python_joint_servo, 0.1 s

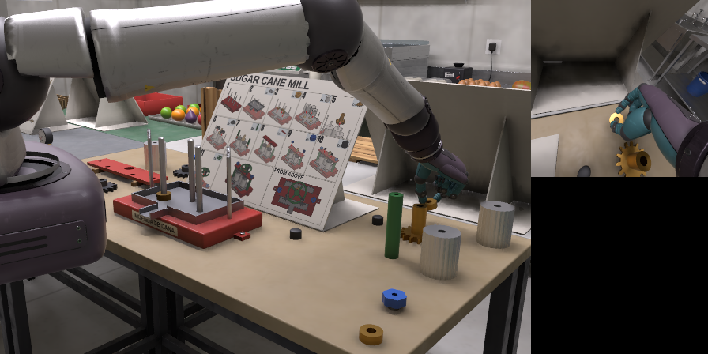R joints 19 82 52 52 -85 28 72, 824 58 55, 14 35 -93, 93 -36 0, 7, tips 15 30 124, 16 61 125, 7 44 65, -10 41 58, -21 40 52. Torso joints 781. Base. Camera -14 -616 391, 53 80 -28, 83 -55 1
arm.servo_j([0.338, 1.437, 0.909, 0.911, -1.491, 0.488, 1.253])
arm.gripper.move(0.007)
arm.move_thumb(0.015, 0.030, 0.124)
arm.move_index(0.016, 0.061, 0.125)
arm.move_middle(0.007, 0.044, 0.065)
arm.move_ring(-0.010, 0.041, 0.058)
arm.move_little(-0.021, 0.040, 0.052)
torso.move(0.781)
base.move(0.000, 0.000, 0.000)

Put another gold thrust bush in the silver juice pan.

arm.servo_j([0.490, 1.355, 0.975, 1.156, -1.438, 0.438, 1.068])
arm.gripper.move(0.000)
arm.move_thumb(0.016, 0.043, 0.120)
arm.move_index(0.018, 0.051, 0.122)
arm.move_middle(0.007, 0.044, 0.064)
arm.move_ring(-0.010, 0.041, 0.057)
arm.move_little(-0.021, 0.041, 0.052)
